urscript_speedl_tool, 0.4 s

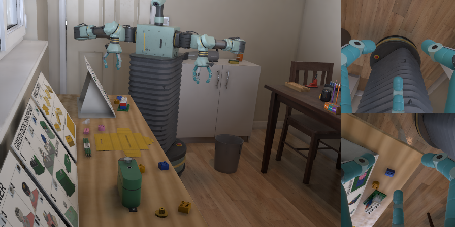R -334 411 2318, 0 100 0, 98 0 21, 76, tips 0 -46 147, 40 23 147, -40 23 147. L 218 442 2228, 0 100 0, -39 0 -92, 76, tips 0 46 147, 39 -23 147, -40 -23 146. Base. Camera 598, 2 29 96, 100 -7 0

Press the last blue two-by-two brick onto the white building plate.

speedl(in_tool([0.000, 0.000, 0.000, 0.00, 0.00, 0.00]), a=5) # right
rq_move(118) # right
set_thumb([0.000, 0.000, 0.000]) # right
set_index([0.000, 0.000, 0.000]) # right
set_middle([0.000, 0.000, 0.000]) # right
speedl(in_tool([0.000, 0.000, 0.000, 0.00, 0.00, 0.00]), a=5) # left
rq_move(118) # left
set_thumb([0.000, 0.000, 0.000]) # left
set_index([0.000, 0.000, 0.000]) # left
set_middle([0.000, 0.000, 0.000]) # left
set_base([0.026, 0.185, -0.596])
